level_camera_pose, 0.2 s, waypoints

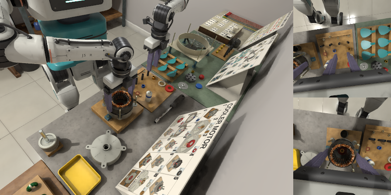R -38 569 443, -1 100 0, 66 1 75, 110. L 100 534 653, 0 100 0, 64 0 77, 40. Base. Camera 654, 10 76 64, 99 -13 0
R491642361499600500566501575110 L525633413500600500564500577040 B500500500

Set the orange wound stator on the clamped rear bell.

R490641361500600500566500575100
